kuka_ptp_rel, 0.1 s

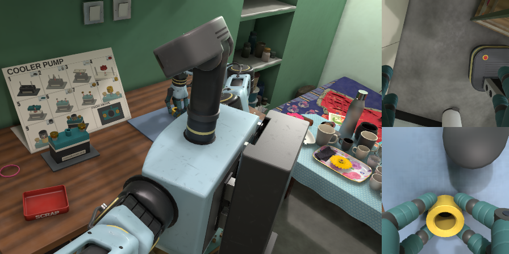R joints 66 85 -77 70 -88 79 8, 400 -613 27, 0 0 -100, -92 40 0, 17, tips 19 -16 130, 19 17 130, -19 15 131, -19 -16 131. L joints 30 119 -26 111 -64 88 -83, 337 470 221, 0 0 -100, 0 -100 0, 112, tips 19 66 131, 19 -66 131, -19 -66 131, -19 66 131. Torso joints 634. Base. Camera -160 576 811, 32 -78 -55, -89 -44 11

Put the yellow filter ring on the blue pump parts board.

R: PTP_REL {A1 -0.01, A2 0.07, A3 0.00, A4 0.25, A5 -0.02, A6 -0.01, A7 0.18}
R: GRIP(2.3)
